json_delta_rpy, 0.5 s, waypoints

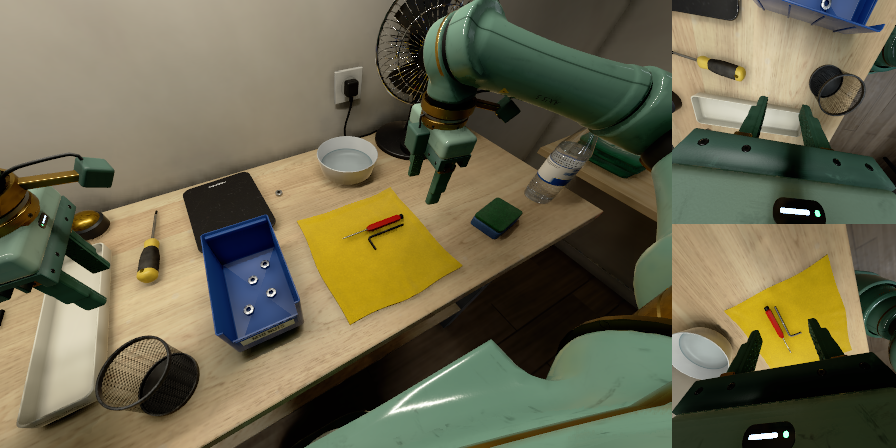R 402 -324 153, 0 -4 -100, -98 21 -1, 65. L 418 180 162, 1 0 -100, -100 0 -1, 45. Base. Head -25 50. Camera 148 -33 459, 58 -27 -77, -42 -91 0

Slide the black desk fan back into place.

{"right": {"position": {"x": 39.4, "y": -34.1, "z": -4.8}, "rotation": {"roll": -18.2, "pitch": -1.3, "yaw": 28.0}, "grip": 0.62}, "left": {"position": {"x": 0.2, "y": 0.0, "z": -0.3}}, "head": {"pan": 0.1, "tilt": 0.0}}
